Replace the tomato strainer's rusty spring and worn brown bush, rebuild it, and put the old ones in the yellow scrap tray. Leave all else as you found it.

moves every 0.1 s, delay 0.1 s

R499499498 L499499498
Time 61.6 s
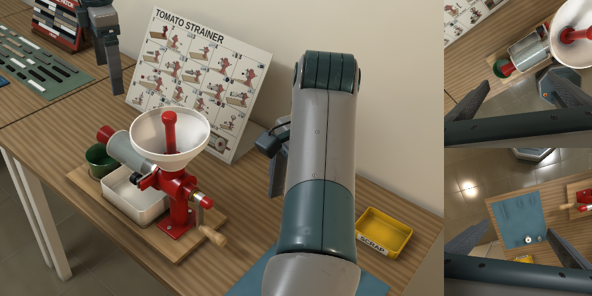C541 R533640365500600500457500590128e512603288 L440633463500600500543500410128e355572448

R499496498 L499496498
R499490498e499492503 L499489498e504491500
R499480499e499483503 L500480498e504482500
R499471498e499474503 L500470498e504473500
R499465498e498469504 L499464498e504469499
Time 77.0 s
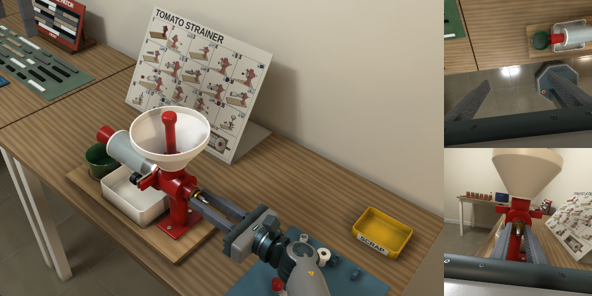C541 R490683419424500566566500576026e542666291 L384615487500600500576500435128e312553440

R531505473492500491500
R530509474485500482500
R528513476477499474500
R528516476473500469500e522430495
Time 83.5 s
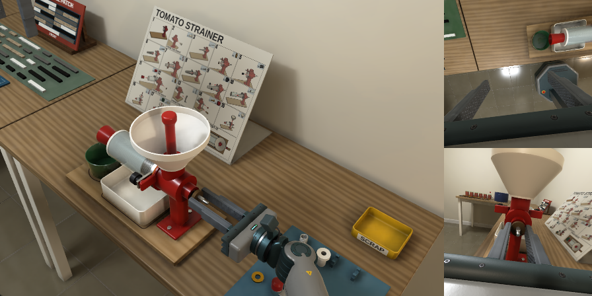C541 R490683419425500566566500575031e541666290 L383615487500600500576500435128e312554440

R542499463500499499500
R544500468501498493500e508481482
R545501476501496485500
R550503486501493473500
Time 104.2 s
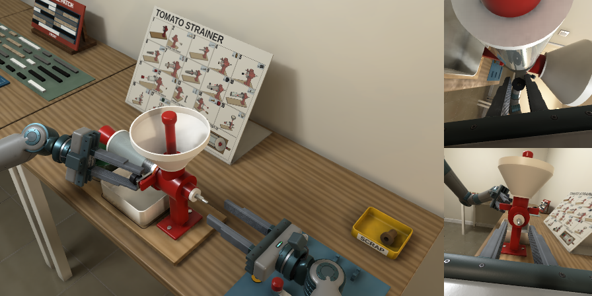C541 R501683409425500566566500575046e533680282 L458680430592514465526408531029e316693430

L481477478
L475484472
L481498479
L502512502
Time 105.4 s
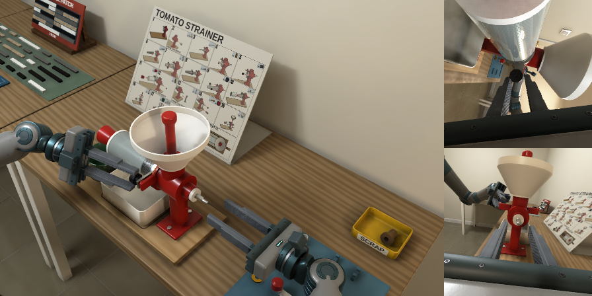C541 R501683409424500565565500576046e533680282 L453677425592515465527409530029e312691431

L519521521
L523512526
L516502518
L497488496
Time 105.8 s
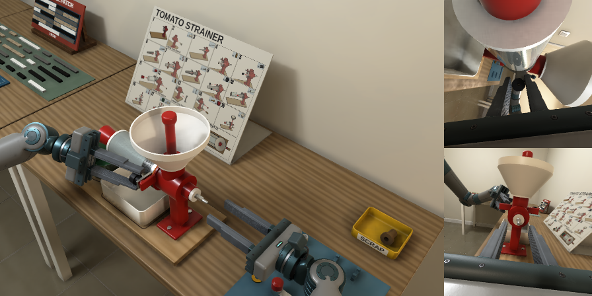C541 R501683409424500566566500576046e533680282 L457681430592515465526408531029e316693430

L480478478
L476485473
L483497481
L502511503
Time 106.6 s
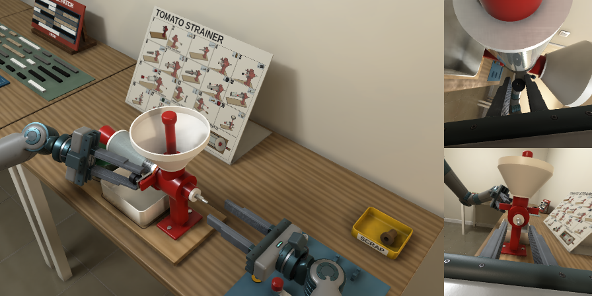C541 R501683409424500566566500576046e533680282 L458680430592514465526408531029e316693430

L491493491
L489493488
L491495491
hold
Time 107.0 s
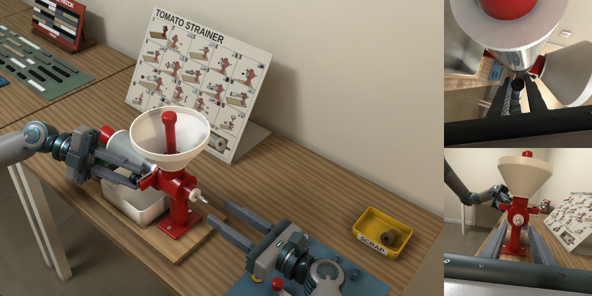C541 R501683409424500565565500576046e533680282 L456679429592515465527409530029e315692431

hold
hold
hold
L493491492
L488485485
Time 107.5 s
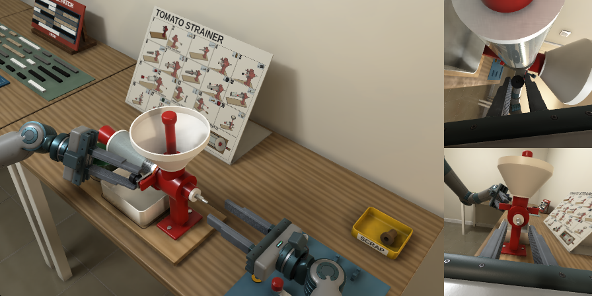C541 R501683409424500566566500576046e533680282 L456679429592515465527409531028e314692431

L486490483
L490501488
L505514506
L520521522
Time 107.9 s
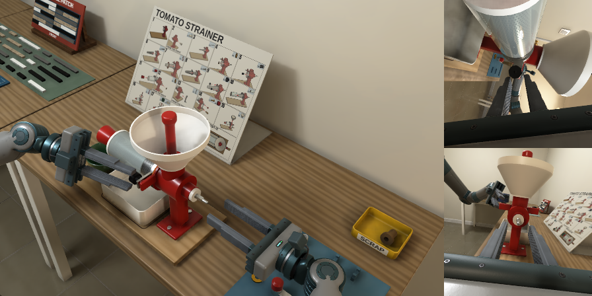C541 R501683409424500565565500576046e533680282 L452677425592515465527409530028e310690430

L524512526
L516502518
L497488496
L480479478
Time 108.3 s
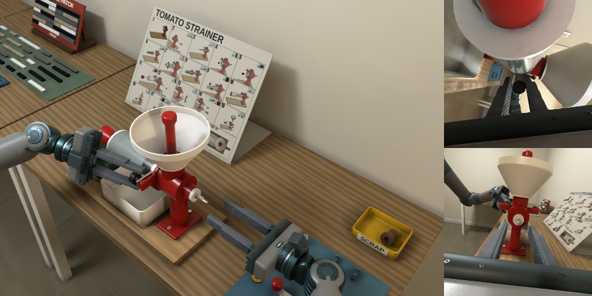C541 R501683409424500566566500576046e533680282 L458681431592515464526409531028e317693431

L475485473
L482497481
L502511503
L519521521
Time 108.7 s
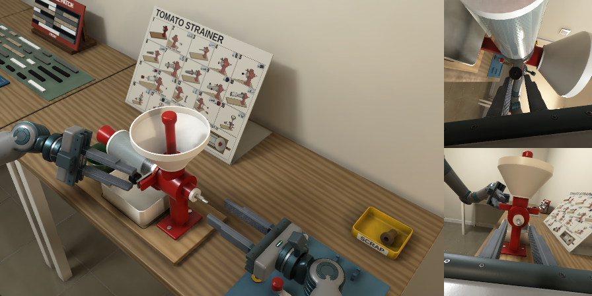C541 R501682409424500565565500576046e533680282 L452677425592515465527409530028e310690431

L524512526
L516502518
L497488496
L480479477
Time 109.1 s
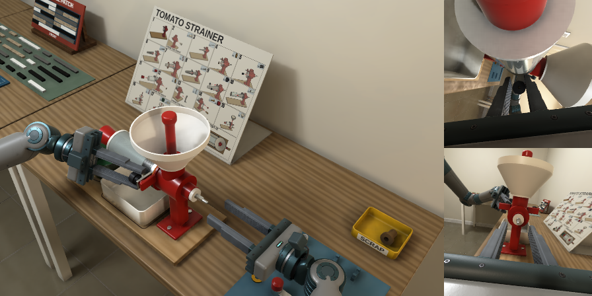C541 R501683409424500566566500576046e533680282 L458681431592514464526409531028e317693431

L475485472
L482496480
L502511503
L519521522
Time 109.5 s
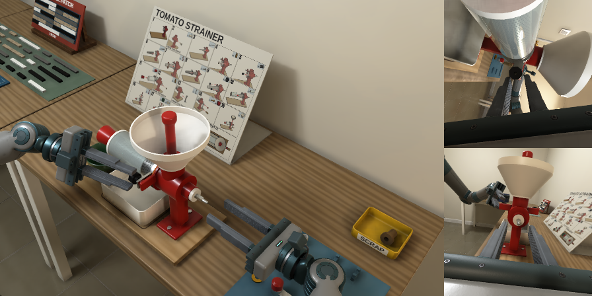C541 R501682409424500565565500576046e533680282 L452677425592515465527409530028e310689431

L524512526
L517503519
L503497503
L491493491
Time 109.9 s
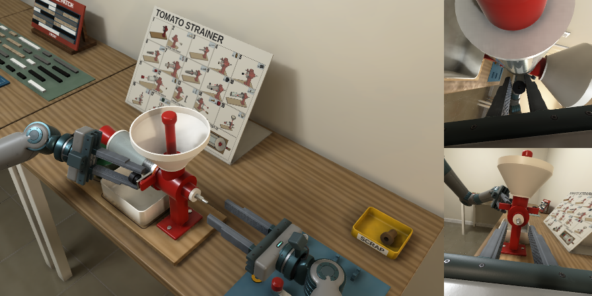C541 R501683409424500566566500576046e533680282 L458681431592514464526409531028e317693431

L489494487
L492495491
hold
hold
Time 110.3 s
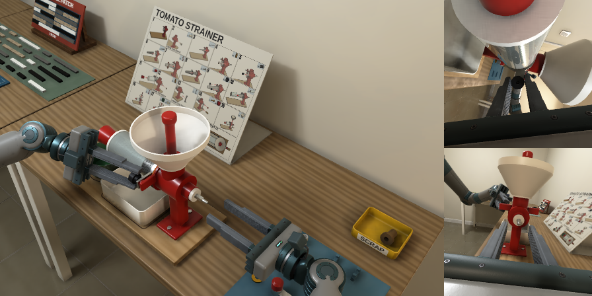C541 R501683409424500566566500576046e533680282 L456679429592515465527409530028e314691431

hold
L499499499500500500472
hold
hold
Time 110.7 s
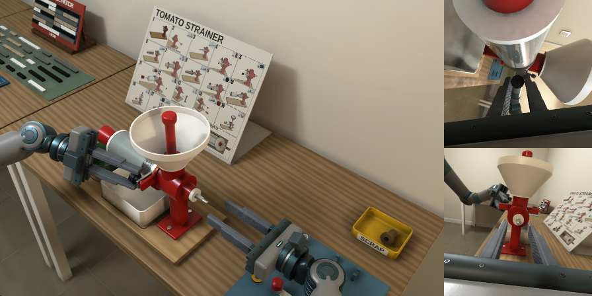C541 R501683409424500566566500576046e533680282 L456679429592515465527409531027e314691431

hold
L499499500
L497499502
L496499502
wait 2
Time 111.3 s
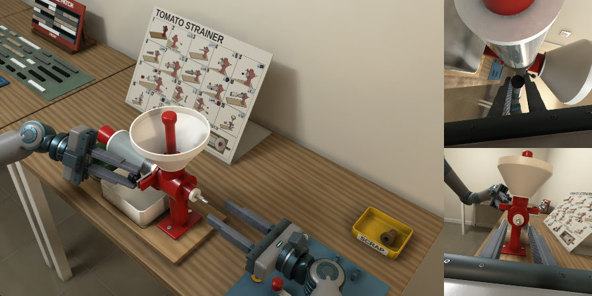C541 R501683409424500566566500576046e533680282 L455679429592515465527409531026e313691431

hold
L499500500
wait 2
L490499507
L480499515501500502500
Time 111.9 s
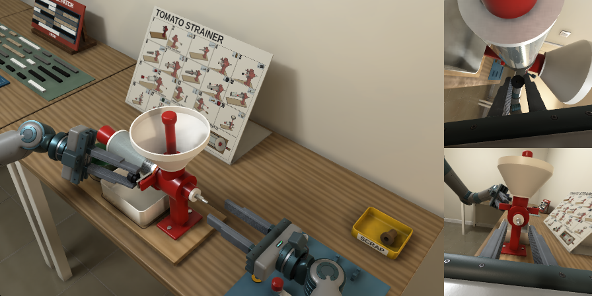C541 R501683409424500566566500576046e533680282 L455679429592515465527409531026e313691431

L466500523506499508500
L454501528512498516500
L444504534519497525500e455427531
L436508540524496532500e458414533
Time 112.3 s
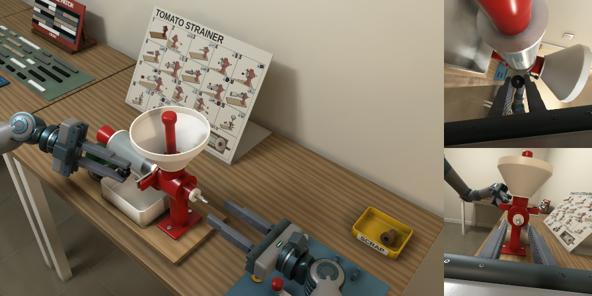C541 R501683409424500566566500576046e533680282 L446680435591523467533409527026e305683434

L434518547526496537500
L434526554527495539500
L436532559528495540500
L436535562529495540500
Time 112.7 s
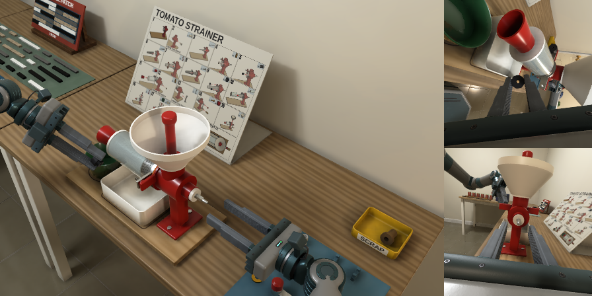C541 R501683409424500566566500576046e533680282 L427685449577561481563423506026e293658443

L437537563529494540500
L438538563529494540500
L441540562529494540500
L445541558528495539500
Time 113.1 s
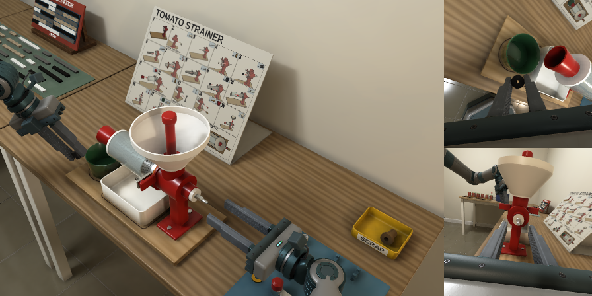C541 R501683409424500566566500576046e533680282 L407697468545589508589456491026e294649448

L457542546523496532500
L469541532517497523500
L483539517510498514500
L492535507
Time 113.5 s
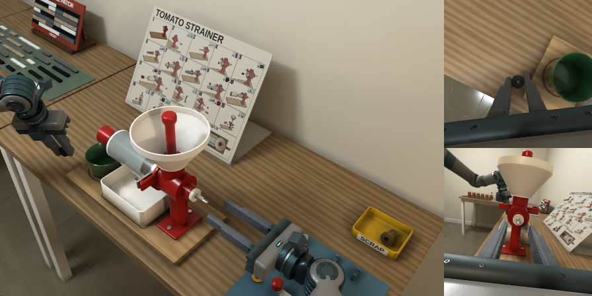C541 R501683409424500566566500576046e533680282 L392710485510594533599493489026e302655450

L497528501
L500519499
L500510498
L500505498500500500515
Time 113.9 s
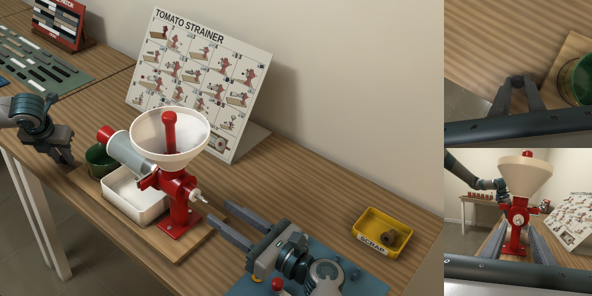C541 R501683409424500566566500576046e533680282 L390719487504593537599500490026e303659449

L500502499500500500512
hold
hold
L500499499
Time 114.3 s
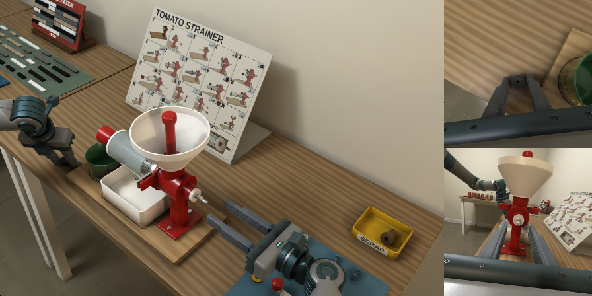C541 R501683409424500566566500576046e533680282 L390721487504593537599500490038e303660449

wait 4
L501499499
hold
hold
hold
L499486497
L500471495
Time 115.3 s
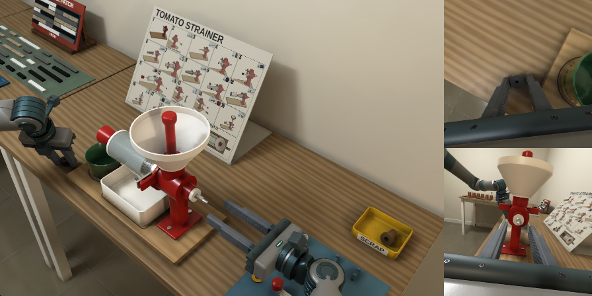C541 R501683409424500566566500576046e533680282 L390721487504593537599500490038e304660449

L505452494495497499500
L512440494489492498500
L522434496479486497500
L532433497471481496500e559492530
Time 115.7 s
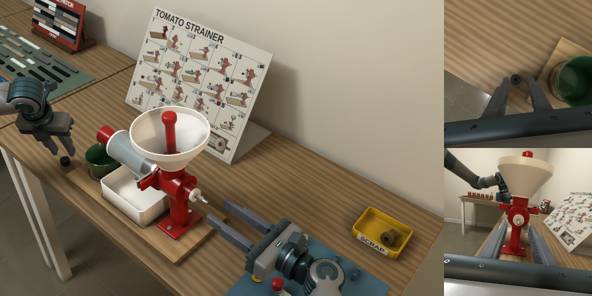C541 R501683409424500566566500576046e533680282 L392707485504595532600498494038e306657452

L541433497465478494500e566481534
L548434495462477494500e565469534
L555439491462477494500e561461531
L562446486462476494500e558459526
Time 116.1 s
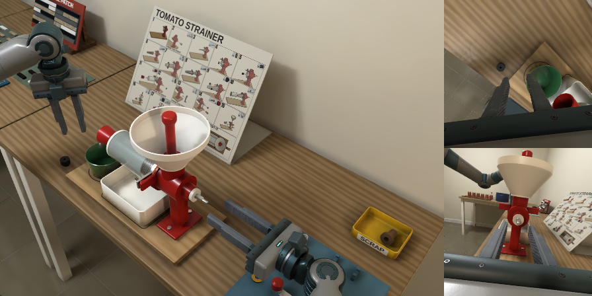C541 R501683409424500566566500576046e533680282 L405687485506600496598495519038e324653461

L569453482463476494500e555460521
L574459479463475494500e550462516
L577464478463475493500e548473511
L577470477462474493500e548491506
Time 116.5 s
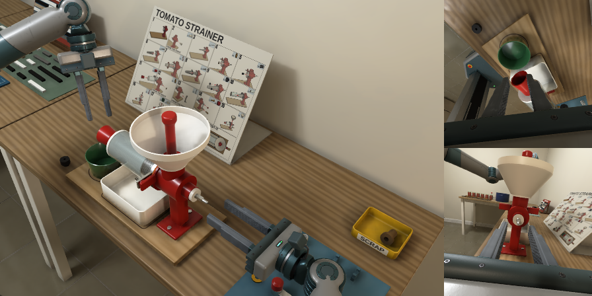C541 R501683409424500566566500576046e533680282 L426673479517590459589503545038e341640469

L576482473462474493500
L573496469462475493500
L570511464462475493500
L566521461463475493500
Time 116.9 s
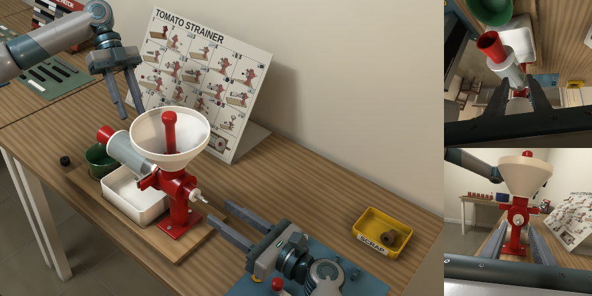C541 R501683409424500566566500576046e533680282 L450668471537566434575520563038e354640470

L558525462468478494500
L550524464474482495500
L540520466483488497500
L531518468490493498500
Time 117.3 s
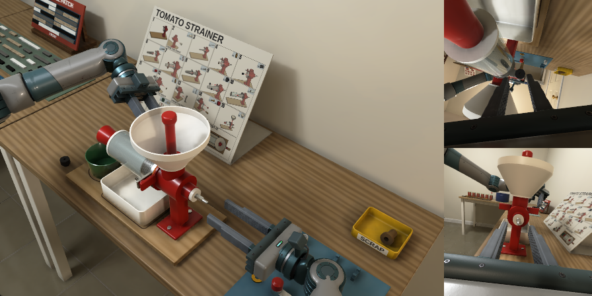C541 R501683409424500566566500576046e533680282 L469674460556539427562539568038e359656465

L523513473
L516510479
L509505488
L504503493500500500461
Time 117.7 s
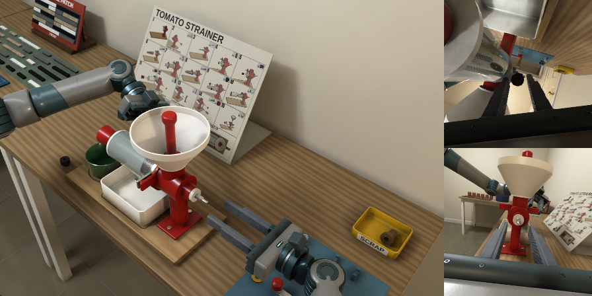C541 R501683409424500566566500576046e533680282 L476679452559534427560542568038e361663462

hold
hold
hold
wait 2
L499499499494499505500
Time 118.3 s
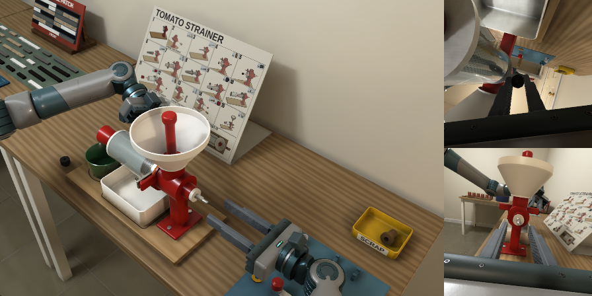C541 R501683409424500566566500576046e533680282 L477679451559534427560542568025e362664461

L499499499488499510500
L499499499483499515500
L499499498481500516500
L499499498480500517500
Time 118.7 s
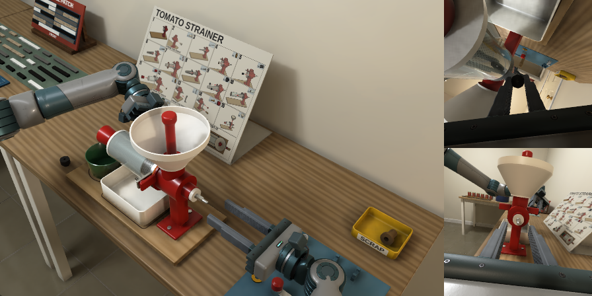C541 R501683409424500566566500576046e533680282 L477679451556531423554556562025e364664461

L499499498480500517500
L499499498480500517500
L499499498480500517500
L499499498480500517500
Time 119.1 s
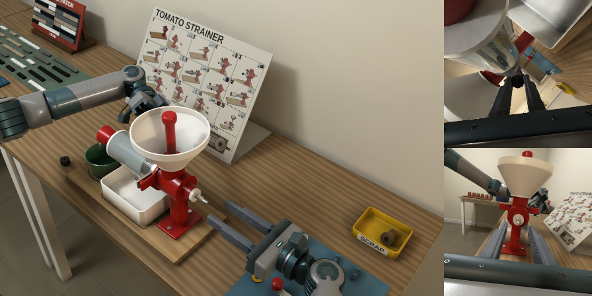C541 R501683409424500566566500576046e533680282 L477679451551524417542577548025e370663461

L499499498481500516500
L499499498487500512500
L499499499492500507514
L499499499497500503504
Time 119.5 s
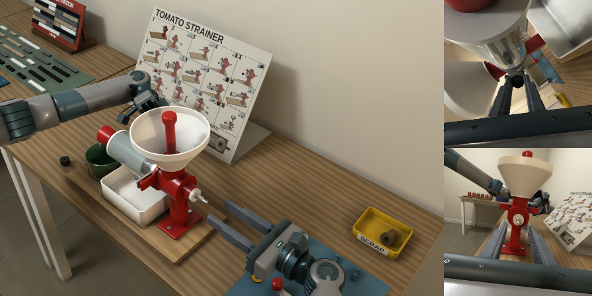C541 R501683409424500566566500576046e533680282 L477679451547516413528590532028e375663460

L500499500
L508498509503499497500
L514496516505500495500
L511488513505500495500
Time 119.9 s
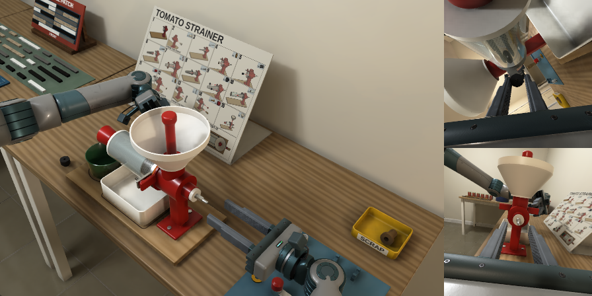C541 R501683409424500566566500576046e533680282 L478679452547516413528591532030e377663460

R500500500 L502485503
L486494485
L474507473
L476519476
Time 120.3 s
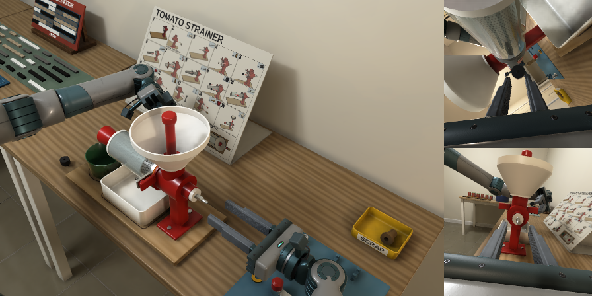C541 R502683409424500565565500576046e533680282 L479677453548518414530588536030e378660460

L488519488500500499500
L507506509
L522491525
L521481524
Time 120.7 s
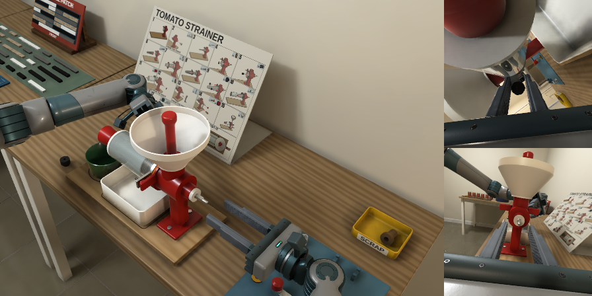C541 R501682409424500566566500576046e533680281 L475681450548517414532588535030e372665459

L510479511
L491494490e479501504
L476507473
L477519476
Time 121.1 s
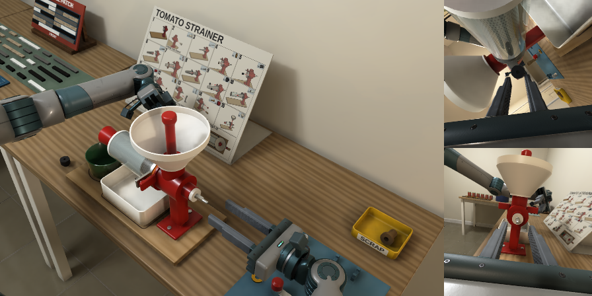C541 R502683410424500565565500576046e533680282 L479677453549518415531588536030e378661460

L487517487
L506503508
L522490525
L521480524
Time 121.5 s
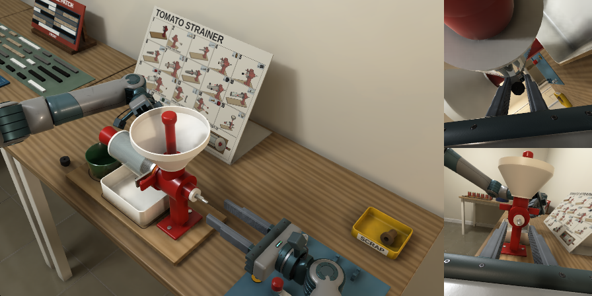C541 R501682409424500566566500576046e533680282 L475680450548517414532588535030e371665460

L510481511
L491495490
L476508473
L477518476
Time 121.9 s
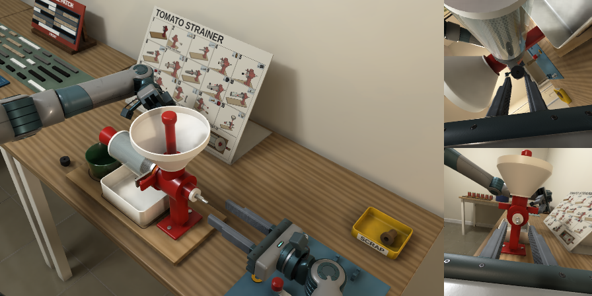C541 R501683409424500565565500576046e533680282 L479677453549518414531588536030e378660460

L487517488
L507502509
L521490525
L521480523
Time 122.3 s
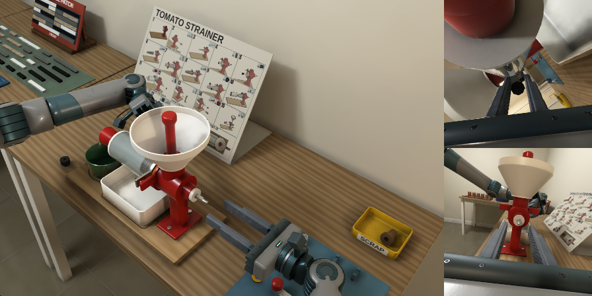C541 R501682409424500566566500576046e533680282 L475680450548517414532588535030e371665459

L510482510
L491495489e482502504
L476508473
L476518476
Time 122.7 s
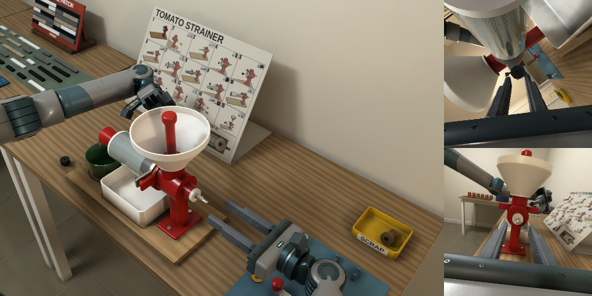C541 R502683409424500565565500576046e533680282 L478677453548518414531588536030e378661460

L486517486
L499505500
L507494508
L508491509
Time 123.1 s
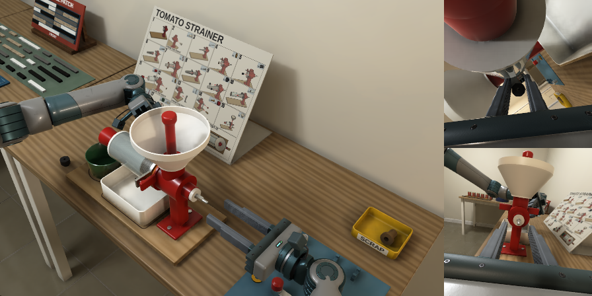C541 R501683409424500566566500576046e533680282 L474681449548518414531588536029e370665460

L506493507
hold
hold
hold
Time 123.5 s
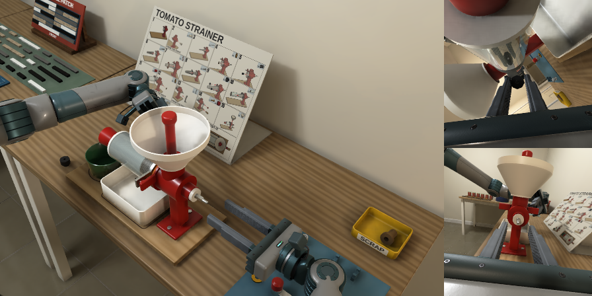C541 R501683409424500565565500576046e533680282 L476679452548518414531588536029e374663460

hold
L507496508
L513493516
L512487513
L504487504
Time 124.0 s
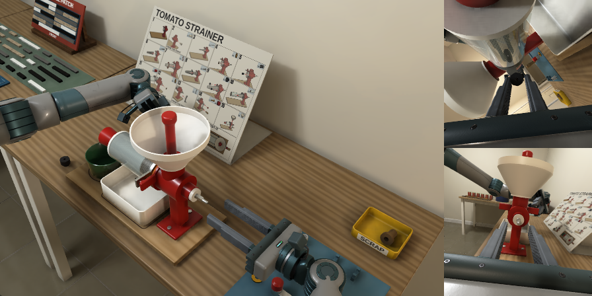C541 R501683409424500566566500576046e533680282 L478678453548517414531588535030e377662460

L488497486
L475510473
L477519476
L487516487
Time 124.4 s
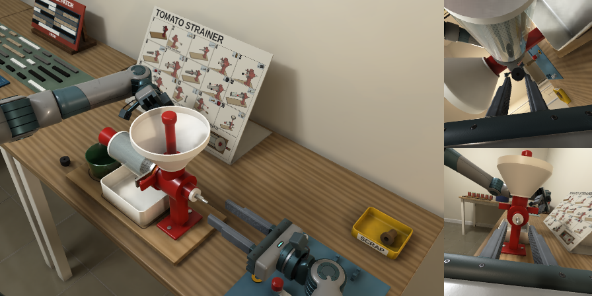C541 R501683409424500566566500576046e533680282 L477678452549518415530588536030e374662460

L506503508
L521489524
L521480523
L510481511
